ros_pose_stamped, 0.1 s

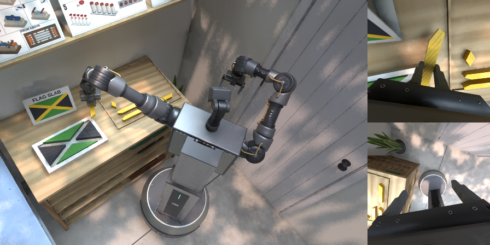R 456 -25 274, 0 0 -100, 0 -100 0, 110. L 69 709 93, 0 0 -100, 58 -81 0, 25. Base. Camera -751 62 1574, 54 5 -84, 35 -92 17
right_pose: {position: {x: 0.4560, y: -0.0255, z: 0.2741}, orientation: {x: 1.000, y: 0.000, z: 0.000, w: 0.000}}
right_gripper: {position: 0.1100}
left_pose: {position: {x: 0.0685, y: 0.7087, z: 0.0933}, orientation: {x: -0.952, y: -0.305, z: 0.000, w: 0.001}}
left_gripper: {position: 0.0255}
base: {forward: 0.0000, left: 0.0000, turn_left: 0.000}

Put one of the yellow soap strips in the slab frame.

left_pose: {position: {x: 0.0276, y: 0.7116, z: 0.0940}, orientation: {x: -0.974, y: -0.225, z: 0.000, w: 0.001}}
left_gripper: {position: 0.0207}
base: {forward: 0.0000, left: -0.0002, turn_left: 0.000}
